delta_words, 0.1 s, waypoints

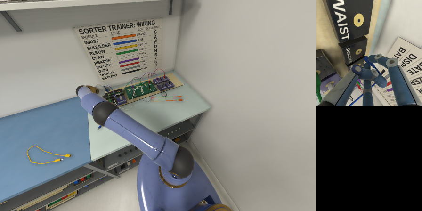R -419 581 642, 5 65 76, 5 -76 65, 18, tips 0 28 101, 12 0 143, -11 -1 143. Base. Camera 654, 0 77 64, 100 0 0

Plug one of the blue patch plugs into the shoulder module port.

R right 4 down 8 near 1 close 14t500499499i485498492m515498492 B500500500
